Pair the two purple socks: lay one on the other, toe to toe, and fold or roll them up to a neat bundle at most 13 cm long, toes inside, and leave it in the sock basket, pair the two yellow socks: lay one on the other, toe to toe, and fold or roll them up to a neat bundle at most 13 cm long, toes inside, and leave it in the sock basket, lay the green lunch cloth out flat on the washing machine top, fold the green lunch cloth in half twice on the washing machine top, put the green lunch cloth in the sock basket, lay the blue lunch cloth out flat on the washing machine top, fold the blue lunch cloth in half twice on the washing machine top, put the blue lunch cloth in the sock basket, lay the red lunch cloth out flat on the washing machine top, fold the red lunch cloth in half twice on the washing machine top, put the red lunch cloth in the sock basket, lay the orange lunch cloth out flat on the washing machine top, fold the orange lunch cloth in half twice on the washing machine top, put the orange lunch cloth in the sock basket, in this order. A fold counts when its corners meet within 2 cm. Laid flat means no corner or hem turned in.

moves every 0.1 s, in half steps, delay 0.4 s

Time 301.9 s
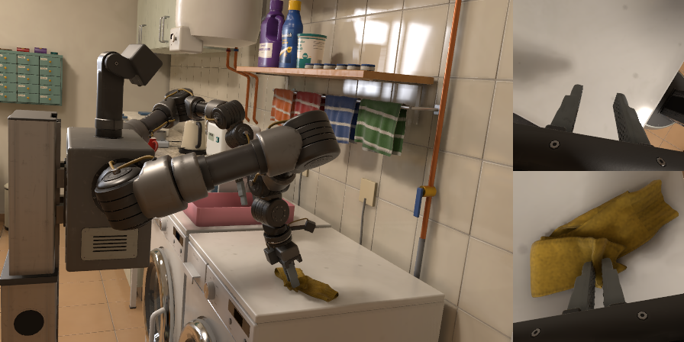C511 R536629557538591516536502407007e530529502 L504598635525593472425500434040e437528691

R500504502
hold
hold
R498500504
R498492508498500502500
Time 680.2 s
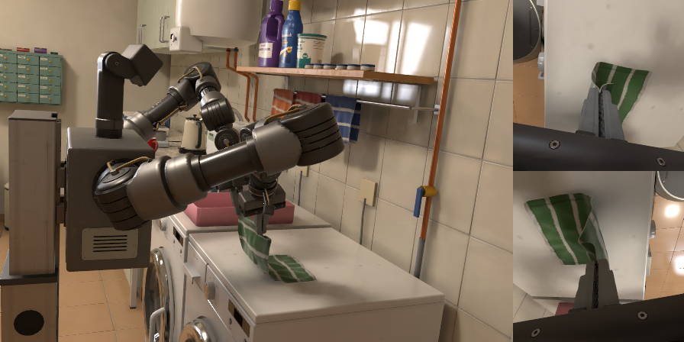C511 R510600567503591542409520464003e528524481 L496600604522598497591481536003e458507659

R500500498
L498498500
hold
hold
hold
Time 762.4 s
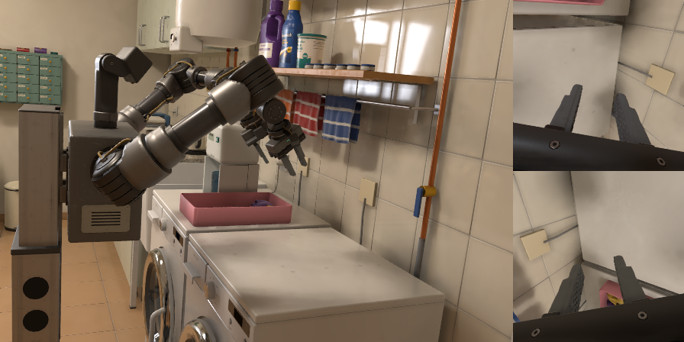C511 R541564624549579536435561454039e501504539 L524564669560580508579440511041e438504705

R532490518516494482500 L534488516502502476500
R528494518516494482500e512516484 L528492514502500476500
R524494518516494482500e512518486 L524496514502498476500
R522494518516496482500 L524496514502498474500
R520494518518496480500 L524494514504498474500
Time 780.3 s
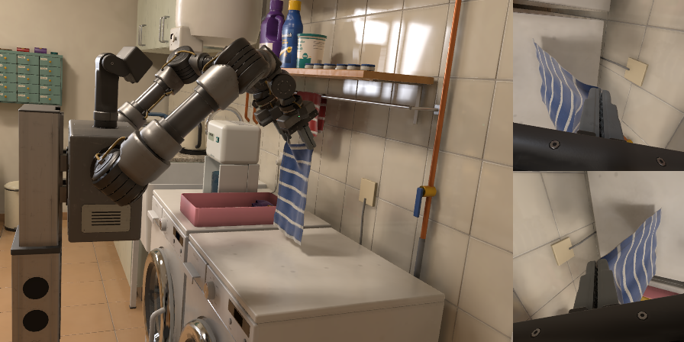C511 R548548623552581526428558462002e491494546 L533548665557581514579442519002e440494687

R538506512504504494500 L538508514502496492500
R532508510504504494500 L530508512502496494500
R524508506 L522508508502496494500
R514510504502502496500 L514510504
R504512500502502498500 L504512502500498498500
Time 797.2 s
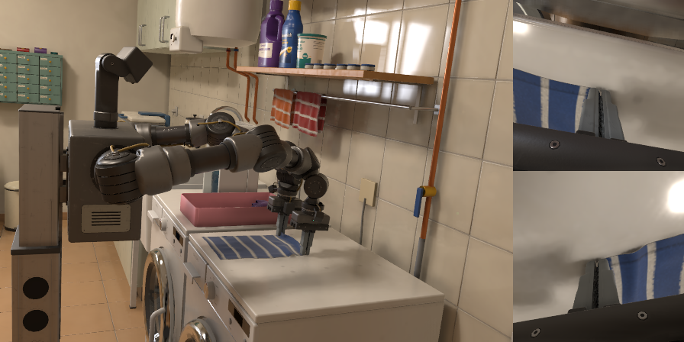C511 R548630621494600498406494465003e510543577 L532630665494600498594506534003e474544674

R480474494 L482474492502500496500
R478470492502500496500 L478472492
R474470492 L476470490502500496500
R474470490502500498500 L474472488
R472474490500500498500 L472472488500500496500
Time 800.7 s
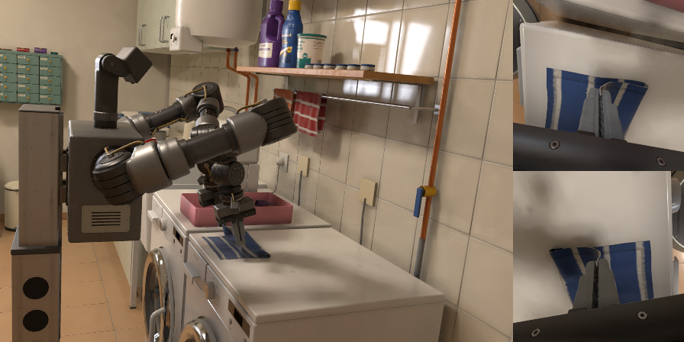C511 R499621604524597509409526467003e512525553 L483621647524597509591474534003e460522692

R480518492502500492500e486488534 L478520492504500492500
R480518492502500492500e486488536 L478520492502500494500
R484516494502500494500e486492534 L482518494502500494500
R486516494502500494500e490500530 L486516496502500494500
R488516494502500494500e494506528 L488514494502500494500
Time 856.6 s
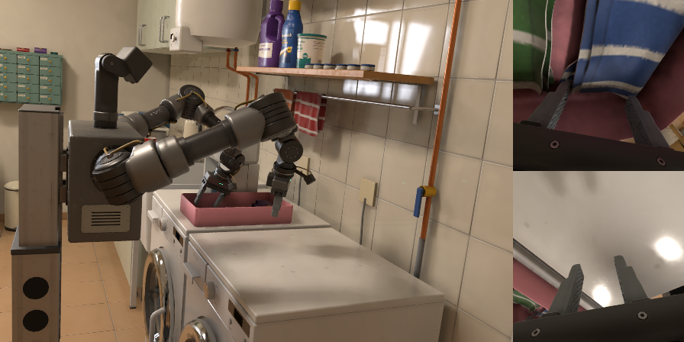C511 R524601628492597522482521404040e511522553 L461625720457590508416464459070e440527723

hold
L498498502
L498496502
L498494500
L500492498500500500496
L504494498498500498500
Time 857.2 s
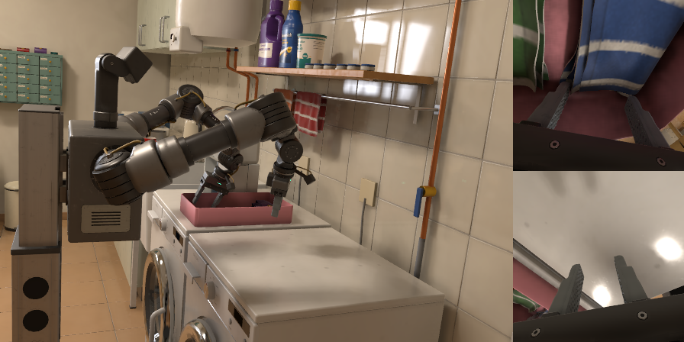C511 R524601628492597522482521404040e511522553 L459625721457590508416464459070e439527723

L506498498496500494492
L510502500492502488500
L512502498490502484496
L514502498488502482500
L514502496488502480496
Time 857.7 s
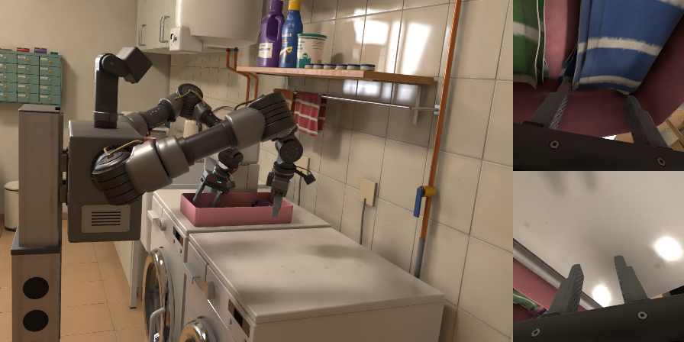C511 R524601628492597522482521404040e511522553 L460624721459591507416465460062e438526724

L512502496490502482500
L510502498492502484500
L506504498496500486500e468516526
L504508498498500486497
L500512500498500488500e470524526
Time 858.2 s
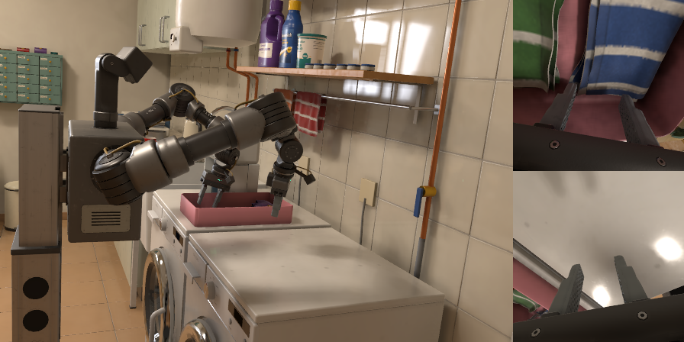C511 R524601629492597522482521404040e511522553 L463625720473596499410474464054e429526731

L502514502498500488500e472524524
L500514502500500488500
L500514500500500490497
L500512500500500492500
L500508500
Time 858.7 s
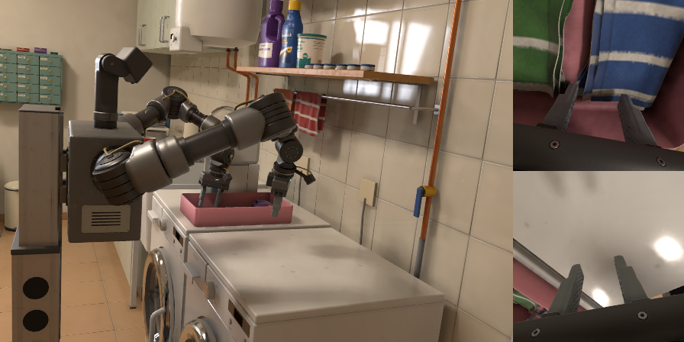C511 R524601629492597522482521404040e511522553 L464627720484599496408484465051e422531737

L500504500
hold
hold
L502504500500500500496
L502504502500500502490
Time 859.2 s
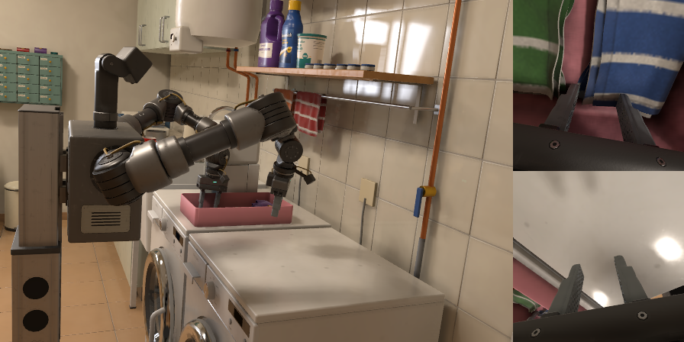C511 R524601628492597522482521404040e511522553 L464629720490599496407490465048e418533739

L502504502498500504496
L502502502
L504502502
L504504502500500504493
L504504502498500504490
L504504502498500504500
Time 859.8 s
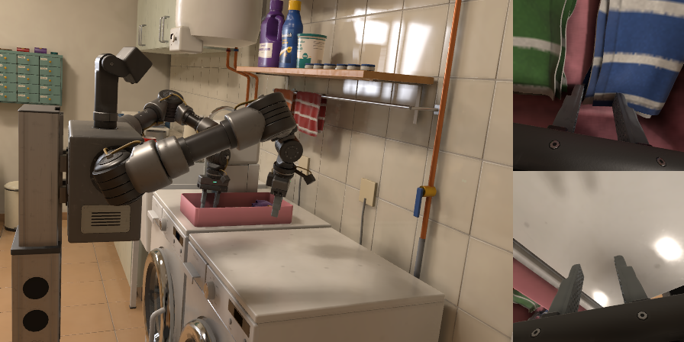C511 R524601628492597522482521404040e511522553 L465629720489599496407488465039e419533739

L502502500500500504504
hold
hold
hold
hold
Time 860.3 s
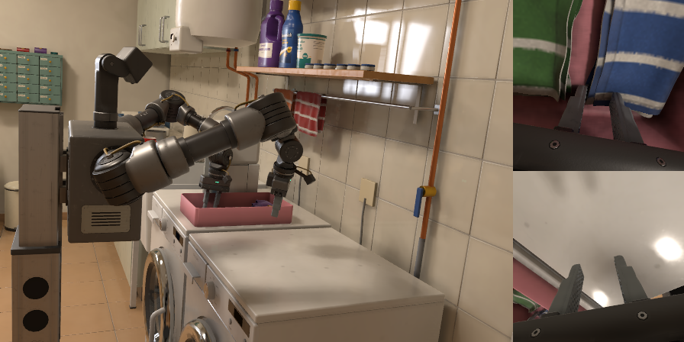C511 R524601628492597522482521404040e511522553 L466629721487599495407486465034e421533738

hold
L500504500500500496500
L500506500502500492495e484512512
L500506502e492512508
L502504502500500500500e502508502
L502504502498500504497
L502504502498500504494
L502504502500500504500
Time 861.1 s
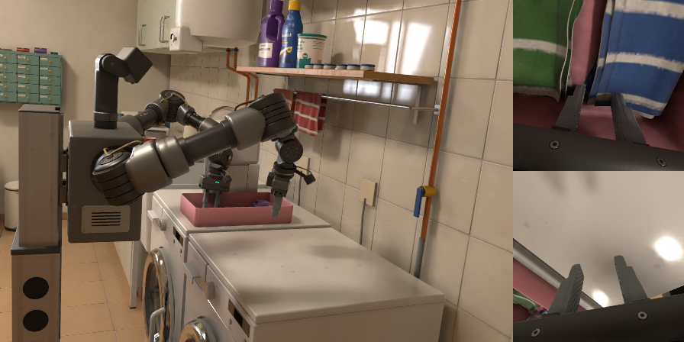C511 R524601628492597523482521404040e511522553 L466629721490599496407489465030e420534739

L502504502500500504500
L502504502498500504500
hold
hold
L500504500500500500503
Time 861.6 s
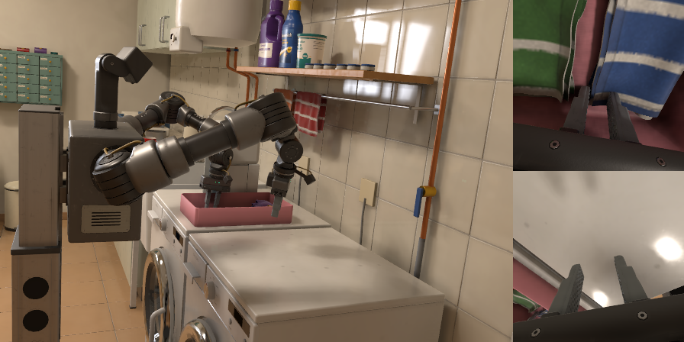C511 R524601628492597522482521404040e511522553 L467629721488599496407487465024e421535738

L500504500502500500503
L500504500500500500503
L500504500500500502503
hold
L500504500500500500503
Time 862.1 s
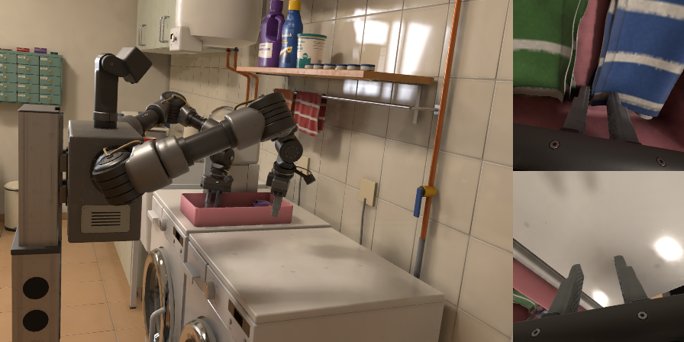C511 R524601628492597522482521404040e511522553 L467629721487599495407486465023e422535738

L500504500500500500500
L500504500500500500497
hold
L498504500
hold
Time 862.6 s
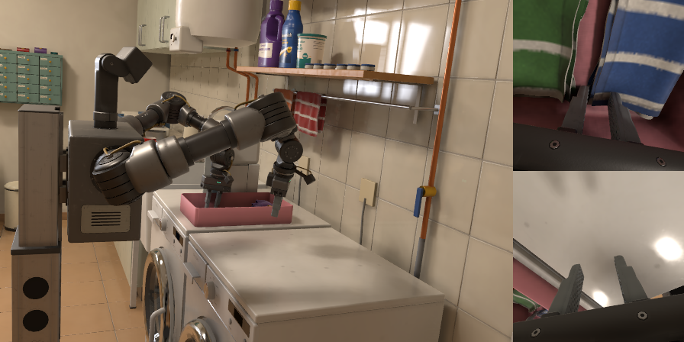C511 R524601628492597522482521404040e511522553 L467629721487599495407486465026e422535738

hold
L500500500
L498494500500500502503
L500486500
L500478500
L500472498
L500470498500500500504
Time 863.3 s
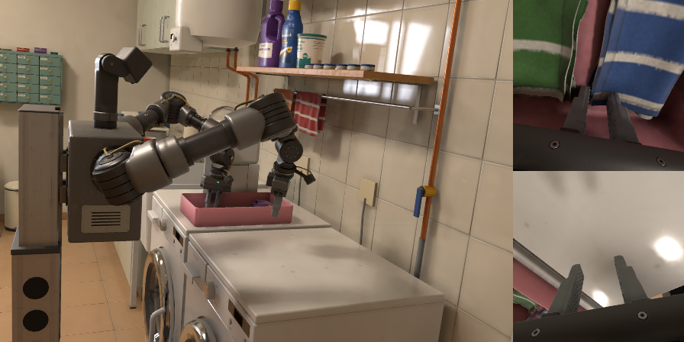C511 R524601629492597522482521404040e511522553 L467629721487599495407486465026e422534738

L504468496500498500500
L508464492500496500505
L514458484500492502500
L518454480502490504505
L522452476502488504500
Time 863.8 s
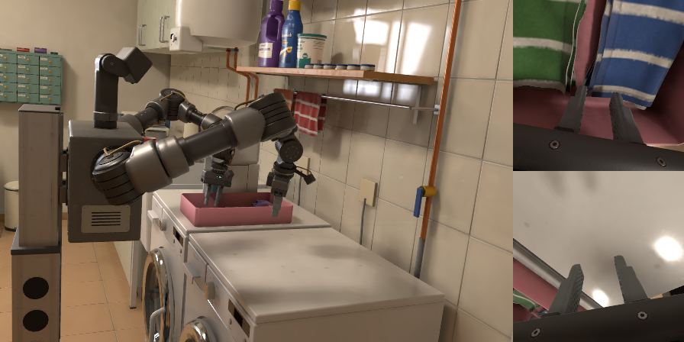C511 R524601629492597522482521404040e511522553 L467622721486599495407486465030e421531737

L526452474502486502505e522460468
L524454476500486502500
L522460480500488504505
L516470484500490502500
L512482488502494502500e510480480
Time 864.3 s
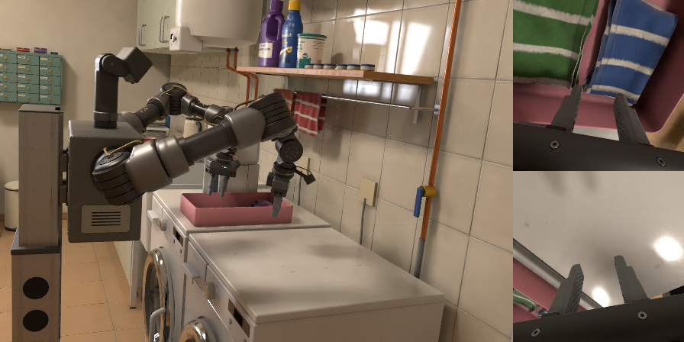C511 R524601629492597522482521404040e511522553 L472611716485599495411484457045e425524732

L506490494e506484486
hold
hold
hold
L500500498500498500500
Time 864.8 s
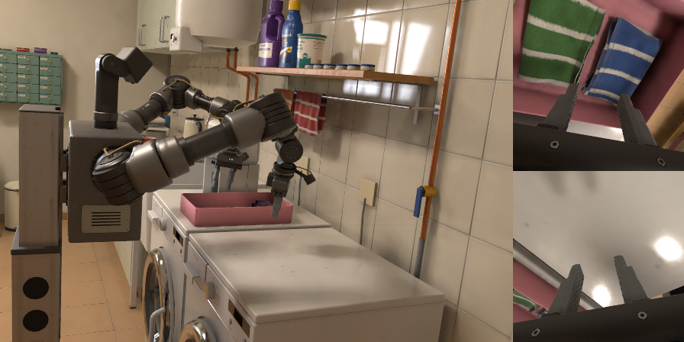C511 R524602629492597522482521404040e511522553 L476604712484598494415483450050e428519727

R502498498500502500500 L502496496500494500500
R502494496498504498500 L504492494502490498500
R504490494498506498500 L506488490502484498500
R502488494498506498500 L506486488504480498500
R504486492496508496500 L508484486504476498497e498484490
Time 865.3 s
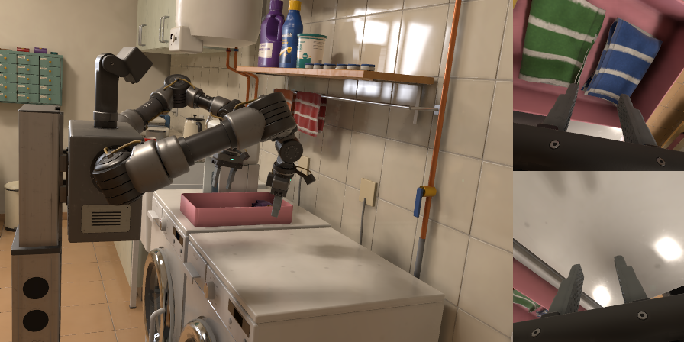C511 R524601629492597522482521404040e511522553 L476604712484598494416483449050e428518726

R506484490496510494500 L512480482504472496500
R506482488496510494500 L514476480506468496500
R506480488494512494500 L514476478506466496500
R508478488494512494500 L516476476506464496500e502482486
R508478488494514494500 L516476476506462496500e500480486
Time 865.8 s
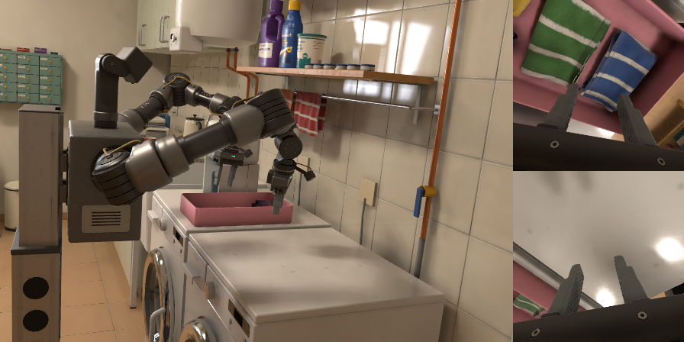C511 R525598627497598520476519405040e509520553 L478600709487599494427486434047e428515725

R508478486494514494500 L516474476506462494500e500482486
R508476486494514492500 L516474474506460494500e498476480
R508476486496516492500 L516474476504460494500e500474478
R508476486496516492500 L516476476504462494500
R508476486496516494500 L518476476504462494497
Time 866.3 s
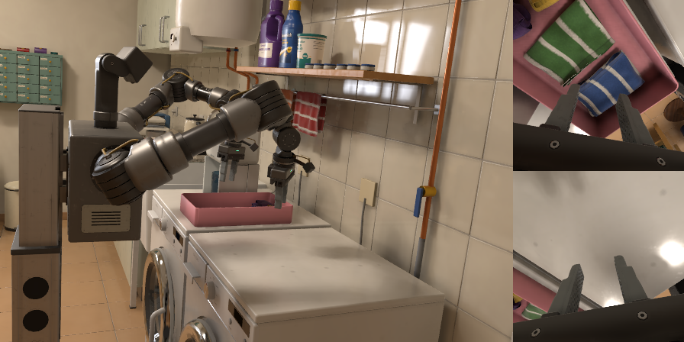C511 R527593624503599515467516407040e507515553 L482594703492600497451493413047e428512722

R506478488496514494500 L516480476504464494497
R506478488496514492500e480474504 L516482478504466494500
R506476490496514492500e476470504 L514484478504468494500
R506478490498516492500e478472504 L514484478502468494500
R504480492500514494500 L516484478500466494500e504486484
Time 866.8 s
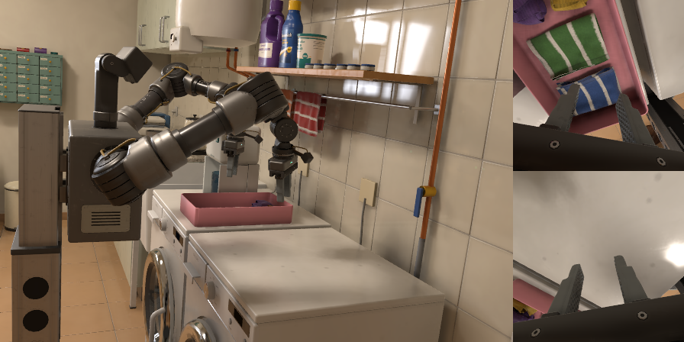C511 R529587620511599511455515412040e504511553 L486588697498600499483499402044e429507717

R504482492500512494500 L518486476500466494500e502480478
R504484494502512494500 L518486476500466494500e502482480
R504484496504514494500 L516486474500466492500
R502482496506514494500 L518486474500466492500
R502482498508514494500 L518488474500466492500
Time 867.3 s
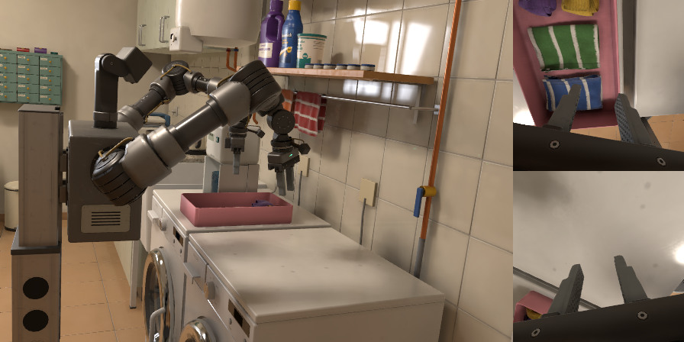C511 R530582618518598508446517417040e500505554 L490584692503600501509500400044e430506715

R504482496510516492500 L518488474500466492500
R504484496512516492500 L516488476500468492500
R500490498508510496500 L510492484498480494500
R500496500 L504496494
hold
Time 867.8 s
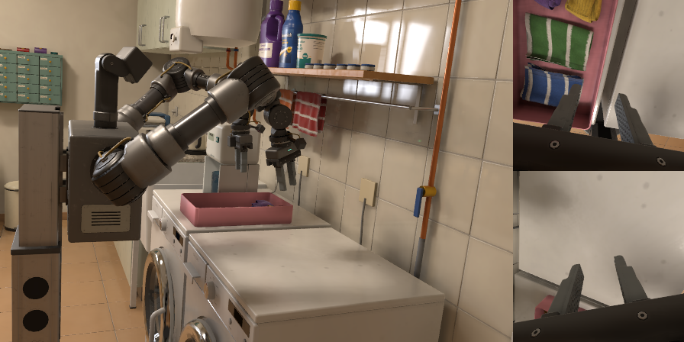C511 R531578617524596510438523425040e499503551 L494581685509600503539499408044e432503711

hold
hold
R500492496506506496500 L508494490500488496497
R502486496512512494500 L514490480500474492500
R502482498514516492500 L518488476500466492500
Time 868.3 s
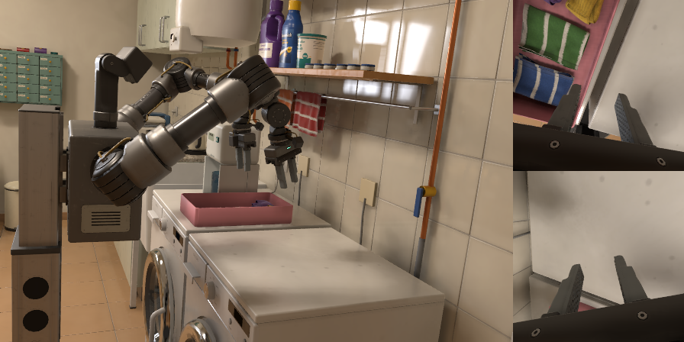C511 R532576617528595512434528430040e499503548 L496580683512599503549497413044e433503709

R502482498514516492500 L518488474498466492500
R502482498514516492500 L518490478498468490500e504486478
R502484500514514494500 L516490482498470490500e498478474
R500486500514512494500 L514490482498472490500e500482476
R500488498512512494500 L514490480498472490500
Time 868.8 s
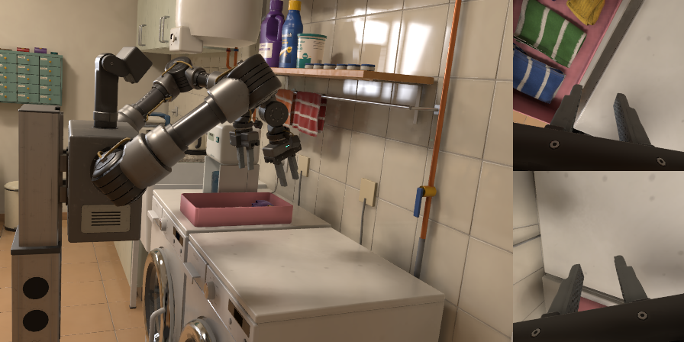C511 R532573616534592518429537440040e499502544 L500577678516598505566493425041e435502707

R502490498510510494500 L516492482496472490500
R502492500508508496500 L516492484496472490500
R500494500506504498500 L516492486494472490500
R500496500504504498500 L516490484492470488500
L516490482490470486500
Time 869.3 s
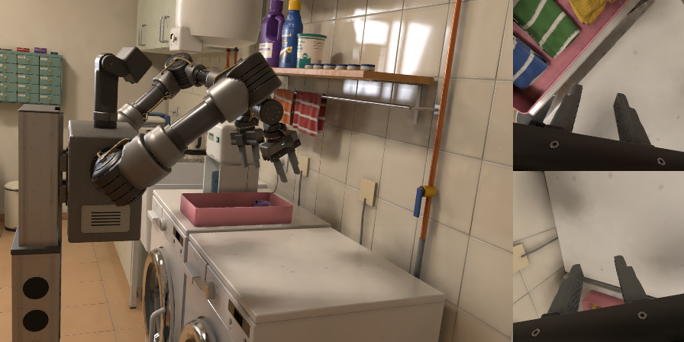C511 R532570616541588523426547452040e499501540 L503575674523597509581486442041e435499702

L516490482490470486500
L518492484490470486500
L518492484488472484500
L516492484488472484500
L516490486488472486500
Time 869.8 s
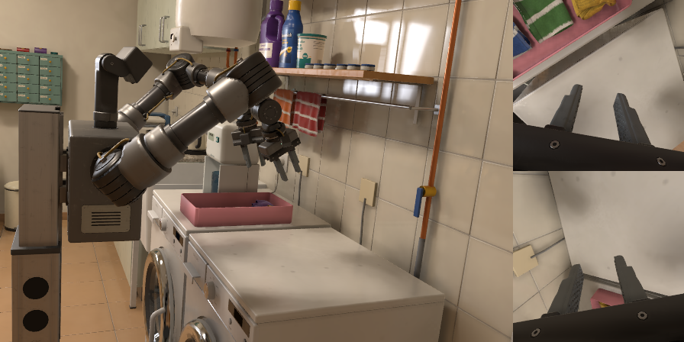C511 R533569616543587525425550457040e499501538 L508573670531595509591473469041e437500701

L516490486490474486500
L516492488490476486500e500498496
L512494488490480488500
L510494490490482488500
L508494492492484490500
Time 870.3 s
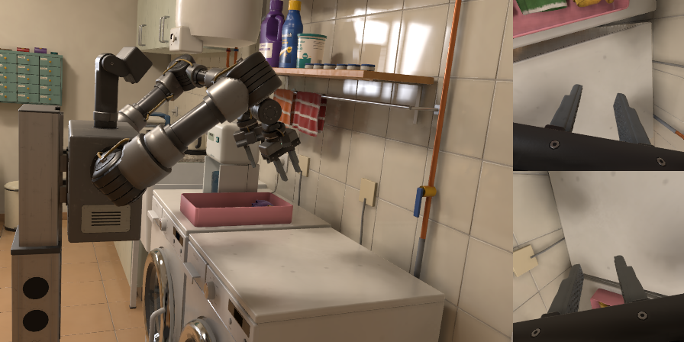C511 R533569616543587525425550457040e499501538 L512571666541591509591459495041e439501700

L508496494494486492500
L506498496496492494500
L504498496498496496500
hold
L500500500500498500500
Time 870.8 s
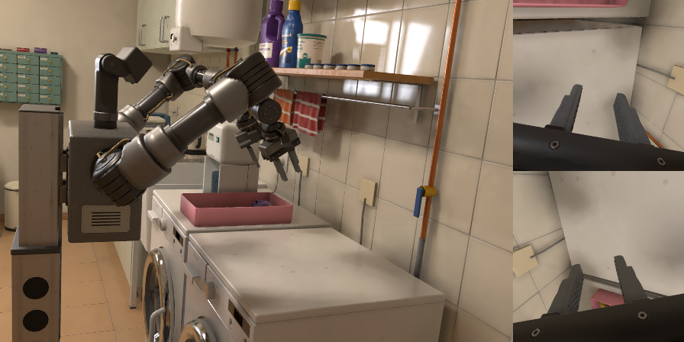C511 R533569616543587525425550457040e499501538 L515569663548587509586451513041e439501700

hold
L500500500
hold
B500500504
B500500517
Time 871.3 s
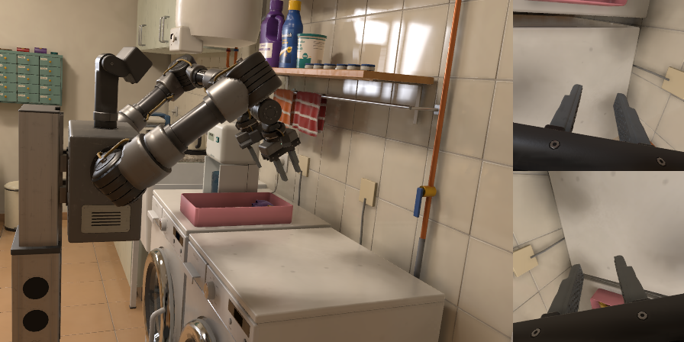C511 R533569616543587525425550457040e499501538 L515569663549587509585450515041e439501700

L498500502 B500500536
R498498506 L498500506 B500500552
R496498508500498500500 L496500508 B500500561
B500500563
B500500558
B500500546
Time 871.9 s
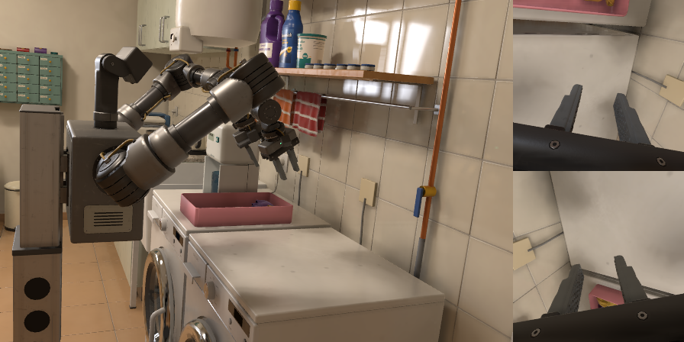C511 R532569622542587527427550453040e501501544 L512569669548587512584450519041e434501702

R502500496 B500500530
hold
R504500496500502500500 L504500496
hold
hold
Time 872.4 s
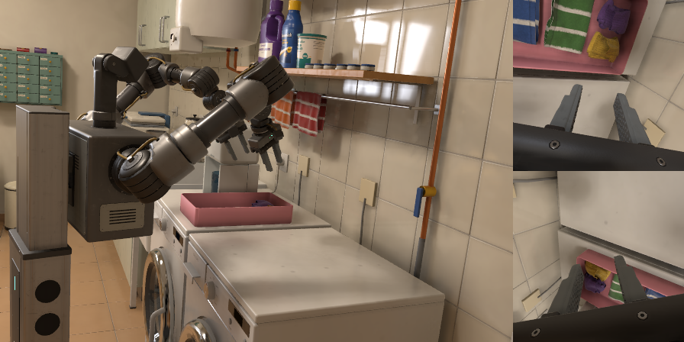C511 R520569654535587536440550438040e509501571 L491569695545587522578450538041e406501710

R498500500
hold
hold
hold
R504496504502498498500 L506496504502502498500
